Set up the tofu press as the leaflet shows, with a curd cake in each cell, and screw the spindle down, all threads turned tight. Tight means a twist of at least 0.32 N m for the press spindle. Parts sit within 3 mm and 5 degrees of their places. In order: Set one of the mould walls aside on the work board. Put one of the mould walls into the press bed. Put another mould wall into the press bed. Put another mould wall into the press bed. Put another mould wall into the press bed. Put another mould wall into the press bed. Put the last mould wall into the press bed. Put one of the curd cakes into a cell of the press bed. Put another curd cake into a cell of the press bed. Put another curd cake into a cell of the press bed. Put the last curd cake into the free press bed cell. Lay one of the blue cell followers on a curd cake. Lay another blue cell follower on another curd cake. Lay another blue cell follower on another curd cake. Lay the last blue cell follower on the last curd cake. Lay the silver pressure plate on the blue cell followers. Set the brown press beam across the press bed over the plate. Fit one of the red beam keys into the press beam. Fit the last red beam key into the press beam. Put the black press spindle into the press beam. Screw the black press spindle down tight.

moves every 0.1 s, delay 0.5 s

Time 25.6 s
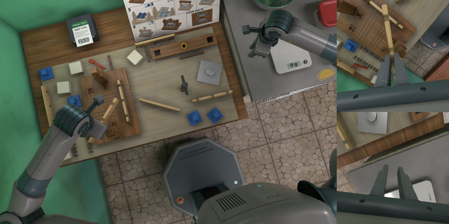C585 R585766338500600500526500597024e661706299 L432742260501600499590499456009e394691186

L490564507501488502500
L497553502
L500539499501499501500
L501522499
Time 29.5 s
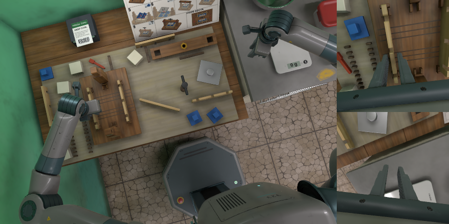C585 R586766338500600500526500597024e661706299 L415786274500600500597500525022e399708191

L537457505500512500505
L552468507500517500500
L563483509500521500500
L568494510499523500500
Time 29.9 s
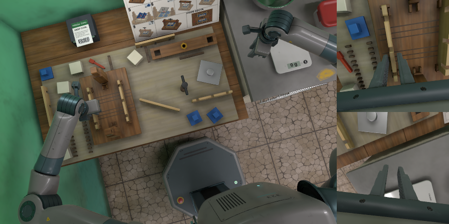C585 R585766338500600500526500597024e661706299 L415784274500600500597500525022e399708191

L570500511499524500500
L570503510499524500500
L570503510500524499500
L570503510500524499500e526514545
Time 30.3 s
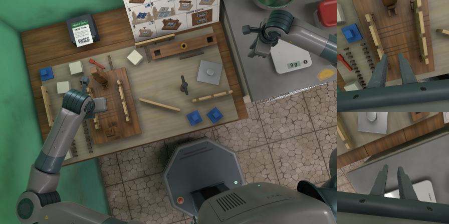C585 R586766338501600500526500597024e661706299 L428770276499600500599501511027e399705194

L570503510500524499504
L570503510500524500500
L570503510500524500500
L570503510500524500500
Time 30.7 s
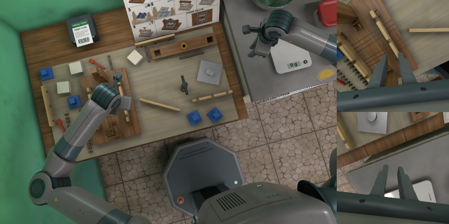C585 R586766338501600500526500597024e661706299 L451770280499600500599501483027e405710207

L570503510500523499500e539504548
L570503509500523499500e541502547
L569503509500523499500
L569503510500524499500
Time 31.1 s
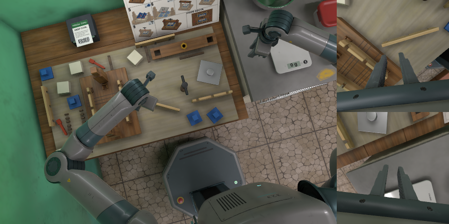C585 R586766338501600500526500597024e661706298 L474771283499600500590500456031e414715222

L569503510500524499504
L569502510501524499500
L569503510501524500500
L569503510501524500500
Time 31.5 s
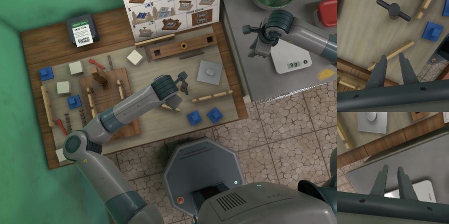C585 R586766338500600500526500597024e661706298 L497773287500600500575500434031e427717238

L567506509500523500500
L561512508500521499500
L547518506501516499503
L529522503501510499500
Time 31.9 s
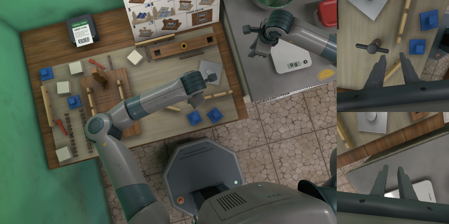C585 R586766338500600500526500597024e661706298 L521774291500600499554500416035e443719252

L513519501501504499496
L503512499
hold
hold
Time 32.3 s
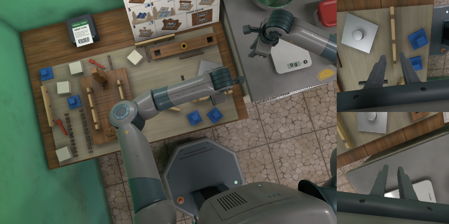C585 R586766338500600500526500597024e661706298 L543777294499600499530499405035e463719262

hold
hold
hold
hold
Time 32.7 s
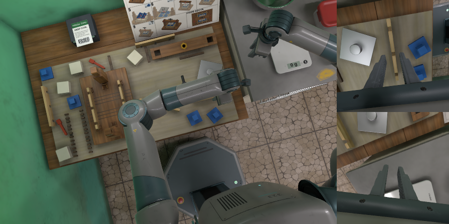C585 R586766338500600500526500597024e661706299 L548783295500600499524499403034e470722263

hold
hold
L499499498
L498499498
hold
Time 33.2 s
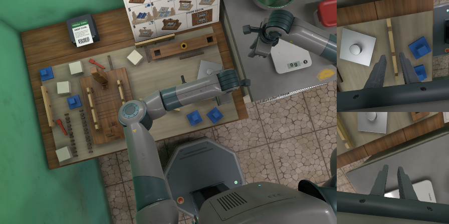C585 R586766338500600500526500597024e661706299 L548783295500600500524500403034e469722263

hold
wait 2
L499507498500501500500
L499516497
L499525496501501500500
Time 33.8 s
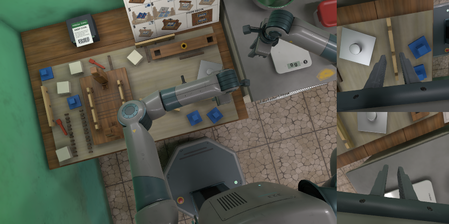C585 R586766338500600500526500597024e661706299 L548783295500600500524500403034e469722263

L498527497
L499524498
L499518499
L500510499
hold
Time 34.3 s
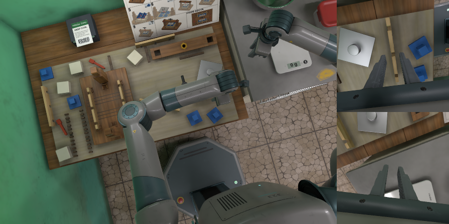C585 R586766338500600500526500597024e661706299 L548786295500600500524500403034e469723262

hold
L499499498500500500466
hold
hold
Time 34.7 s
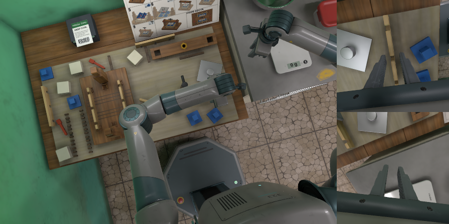C585 R586766338500600500526500597024e661706299 L547794294500600500524500403034e469727260

hold
hold
hold
L500488499
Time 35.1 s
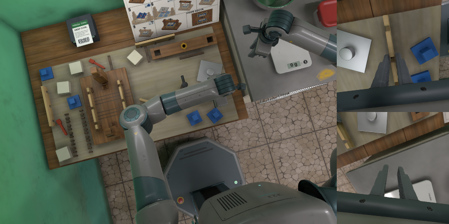C585 R586766338500600500526500597024e661706299 L547795294500600500523500403009e469727260

L499475499
L497456500500499500500
L493444500500498500500
L482439501500493500500e483467512
L470443501500489500500e471457511
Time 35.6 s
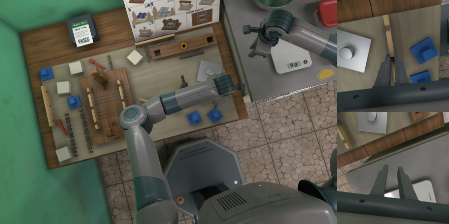C585 R586766338500600500526500597024e661706299 L547795294500600500524500403009e469727259

L454456502499483501500e459461502
L442469503499478500500e452472491
L434484504499475500500
L431493505500474500500
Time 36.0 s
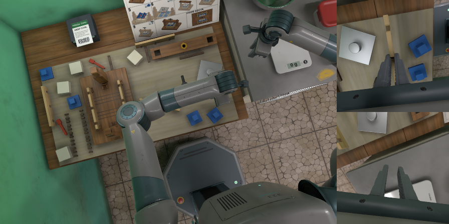C585 R586766338500600500526500597024e661706299 L546781294500600501525501403009e468723262

L430499504500474500500
L430501503500473500500
L430502500500473500500
L430502498500473501500
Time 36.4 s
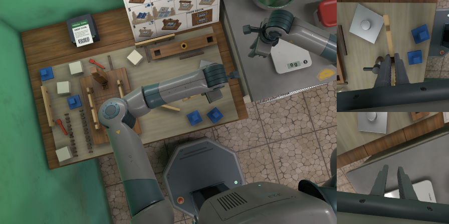C585 R586766338500600500526500597024e661706299 L531767296500600500544500410009e456711263

L430502495500473501500
L430502493500473501500
L431502490500473500500
L431502488500473500500
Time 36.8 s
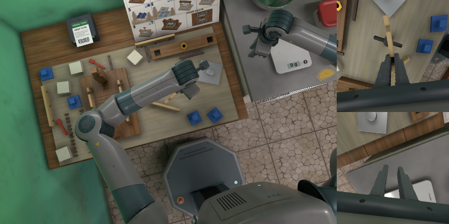C585 R586766338500600500526500597024e661706298 L508766298500600500569500428009e439709253

L432502485500473500500
L432502483500474501500e468491457
L433502481500474501500
L433502480500474501500
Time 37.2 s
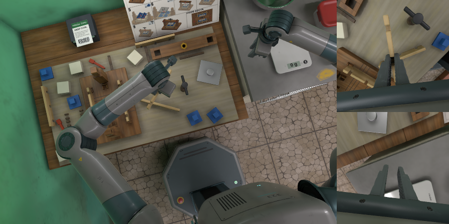C585 R586766338500600500526500597024e661706298 L485768297500600500588500452009e424709241

L434503479500474500500
L436507480500474500500
L445519482500478501500
L457530486500482501500
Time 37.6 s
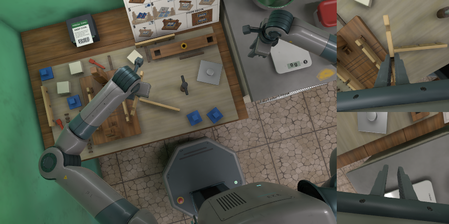C585 R586766338500600500526500597024e661706298 L462769292500600500598500482009e413708226

L473534490500489501500
L486529495
L496518498
hold
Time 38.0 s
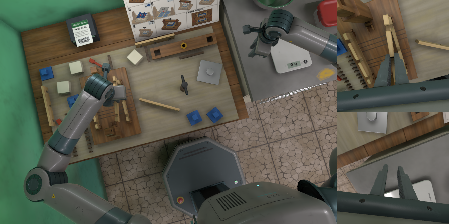C585 R586766338500600500526500597024e661706298 L440770286500600500599500512009e404705211

hold
hold
hold
hold
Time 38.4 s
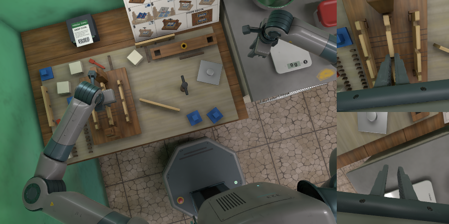C585 R585766338500600500526500597024e661706298 L431781283500600499597501525009e402707203

L501499500
L502498500
hold
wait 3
L500500499
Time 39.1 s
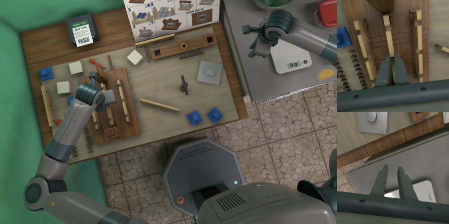C585 R586766338500600500526500597024e661706299 L431782283499600500597501524009e402708203

L500502499
L500504499
L501505499
L501506499
L501506499
L501506499
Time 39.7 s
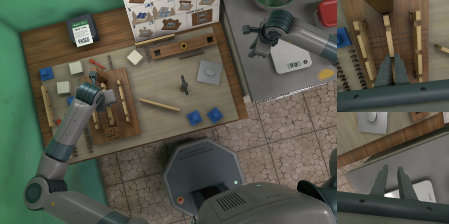C585 R586766338500600500526500597024e661706298 L431782283499600500597501524009e402708203

L500506499
L501506499
L500505500
L501504500
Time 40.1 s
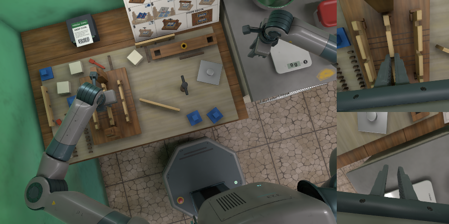C585 R586766338500600500526500597024e661706298 L431784283499600500597501524009e403709203

hold
hold
L501499499
hold
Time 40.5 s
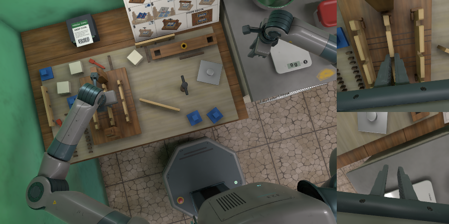C585 R586766338500600500526500597024e661706298 L431787283499600500597501524009e403710203

hold
hold
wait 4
L501499499500500500514
L501499499500500500513
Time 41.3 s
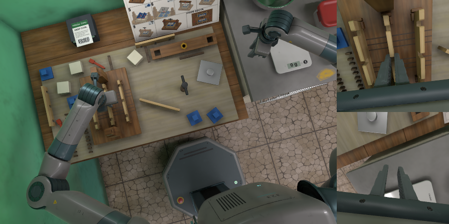C585 R586766338500600500526500597024e661706299 L431787283499600500597501525009e403710203

hold
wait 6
L501492499
L502482499500499500500
L510469499501495500504
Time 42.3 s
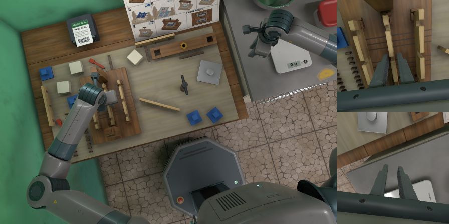C585 R586766338500600500526500597024e661706298 L431787283499600500597501525022e403710203

L522460499501490499503
L539464499500483499500
L553476499500476499500
L563493499499471500500
L566504498499469500504
L567510499500469500500
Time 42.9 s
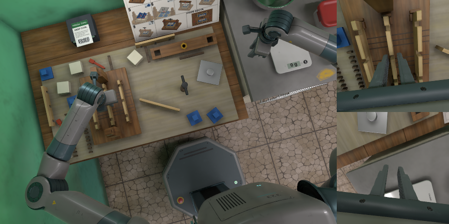C585 R586766338500600500526500597024e661706298 L432783283499600500597501526027e403709203

L567511499500469499505e529528531
L568512498500469499500e532529531
L568512498500469499500e536530531
L567512498500470499500e537528531
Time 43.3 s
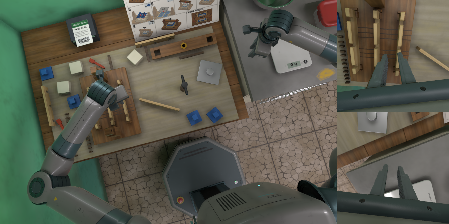C585 R586766338501600500526500597024e661706298 L447774283500600501588500548025e405710209

L563512498500471499500e534519531
L553509499500475500500e528513527
L540507499500481500505
L525504499500488500500
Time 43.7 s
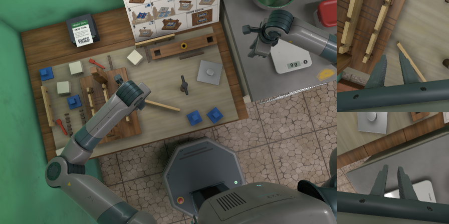C585 R586766338500600500526500597024e661706299 L469778283500600500565500576032e414719219

hold
L504500498501498499497
hold
hold
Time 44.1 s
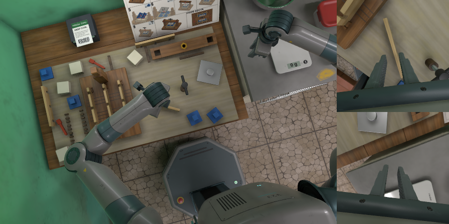C585 R586766338500600500526500597024e661706299 L490782283500600500536500593032e426727229

L500499499500500500500
hold
hold
hold
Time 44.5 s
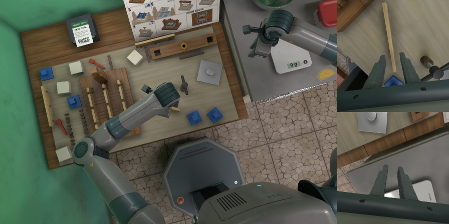C585 R586766338500600500526500597024e661706299 L497783283500600500526500597034e430729232

hold
hold
L499499498
L498499498
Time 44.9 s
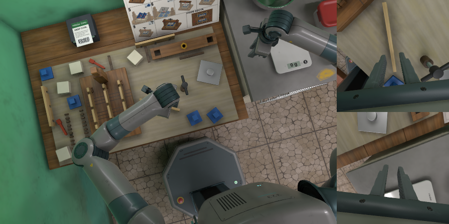C585 R586766338500600500526500597024e661706298 L497783283500600500526500597034e430729231

hold
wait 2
L500501499
L500507499
L499514498
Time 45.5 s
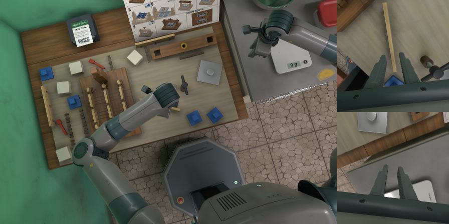C585 R586766338500600500526500597024e661706298 L496783283500600500526500597034e430729231

L499520498
L499521498500501500500
L500519499
L500515499
hold
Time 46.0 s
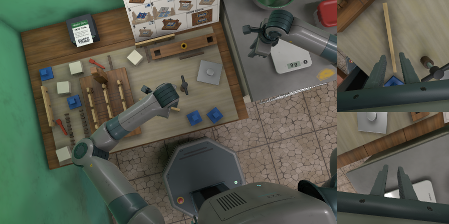C585 R586766338500600500526500597024e661706298 L496784283500600500526500597034e430729231

hold
hold
L499500499500500500466
hold
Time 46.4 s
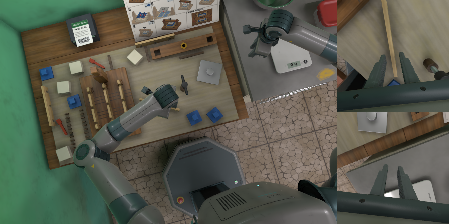C585 R586766338500600500526500597024e661706298 L496790282500600500527500596034e430732229

hold
L500499499
hold
hold
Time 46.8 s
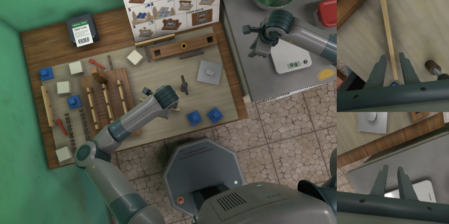C585 R586766338500600500526500597024e661706298 L496793282500600500527500596034e431733228

L499488499
L498475499501499500500
L492457499501498500500e489478509
L484448499500495500500e479462511
L469446501500492500500e471456505
L456452501499489500500e468460494
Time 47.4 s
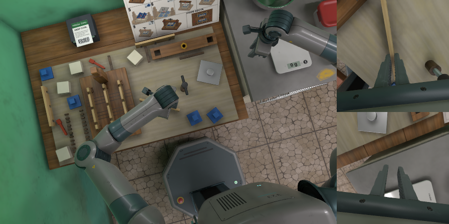C585 R586766338500600500526500597024e661706298 L496793282500600500527500596009e431733228

L444465502499486500500e467469481
L437476502499484500500
L432486502500482500500
L431491502500482500500
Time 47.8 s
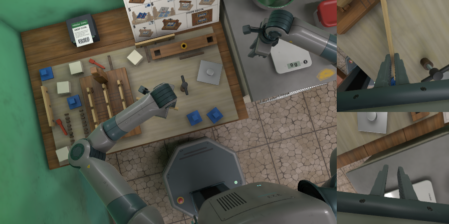C585 R586766338500600500526500597024e661706298 L493780283500600501524499597009e427727230

L430493503501481501500
L432495503501482501500
L436501503500483501500
L444509502500485501500
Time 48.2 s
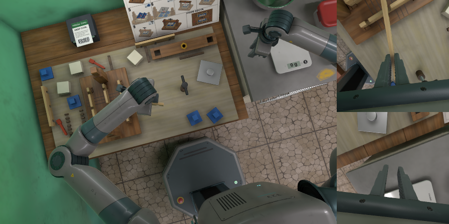C585 R586766338500600500526500597024e661706298 L475768284501600500508500600009e416715226

L461516501500490501500
L478519500
L492514500501498500500
hold
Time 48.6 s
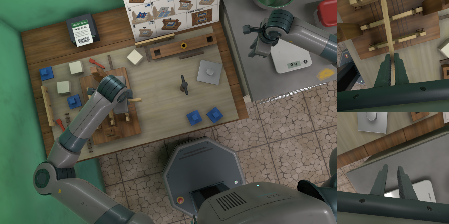C585 R586766338500600500526500597024e661706298 L452766285501600500486500599009e408710214

hold
hold
L501499499
hold
